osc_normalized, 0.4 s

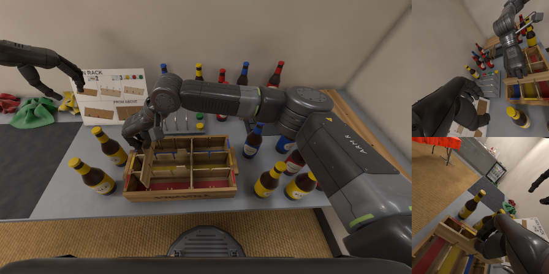R 363 200 995, 1 4 -100, -5 100 4, 0, tips 15 39 124, 21 54 125, 4 55 125, -12 49 122, -28 51 109. L 443 381 1144, 5 -7 -100, -57 82 -9, 40, tips 15 -19 125, 21 -74 125, 4 -74 126, -13 -75 122, -28 -76 110. Base. Head 0 52. Camera 75 4 1418, 61 0 -79, 0 -100 0

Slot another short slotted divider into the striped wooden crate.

[-0.007, -0.001, -0.038, 0.036, -0.043, -0.024, 1.00, 0.000, 0.000, 0.000, 0.000, 0.000, 0.000, 0.000, 0.000, 0.000, 0.000, 0.000, 0.000, 0.000, 0.000, 0.000, 0.000, 0.000, 0.000, 0.000, 0.000, 0.000, 0.16, 0.000, 0.000, 0.000, 0.000, 0.000, 0.000, 0.000, 0.000, 0.000, 0.000, 0.000, 0.000, 0.000, 0.000, 0.000, 0.000, 0.000, 0.000, 0.000, 0.000]
